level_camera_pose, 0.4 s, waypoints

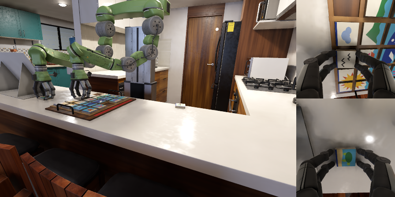R -606 249 920, 0 100 0, 90 0 -44, 59, tips 19 -38 147, 18 37 146, -18 38 146, -18 -38 146. L -377 234 889, 7 99 -10, 89 -11 -44, 46, tips 18 31 146, 18 -31 146, -18 -31 146, -18 31 146. Base. Camera 1225, 1 26 97, 100 -2 0
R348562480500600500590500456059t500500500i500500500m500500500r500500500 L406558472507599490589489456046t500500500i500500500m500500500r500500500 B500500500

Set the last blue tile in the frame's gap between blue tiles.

R348562480500600500591500458059 L406559472506600496589493455031t500484495i500523493m500523493r500477493
